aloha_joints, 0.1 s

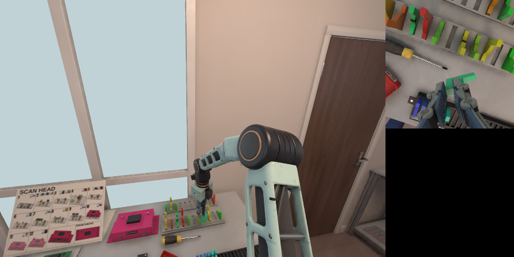R joints 27 31 31 105 -21 49 -22, 507 -25 159, 0 0 -100, 59 -81 0, 13. Torso joints 454. Base. Camera 12 117 758, 94 -18 -28, -19 -98 0
[0.479, 0.540, 0.547, 1.837, -0.363, 0.861, -0.383, 0.09, 0.454, 0.000, 0.000, 0.000]

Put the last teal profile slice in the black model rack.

[0.488, 0.522, 0.538, 1.863, -0.346, 0.852, -0.247, 0.06, 0.454, 0.000, 0.000, 0.000]
